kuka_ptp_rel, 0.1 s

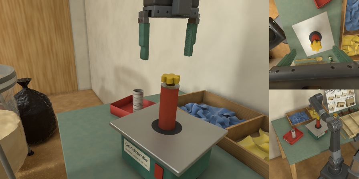R joints 22 19 60 0 101 97, 457 -234 317, 0 0 -100, 87 -49 0, 110. Torso joints 337. Camera 84 -404 377, 77 54 -35, 58 -82 1

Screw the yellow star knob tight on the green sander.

PTP_REL {A1 -1.78, A2 -1.48, A3 1.34, A4 0.00, A5 0.14, A6 1.78}
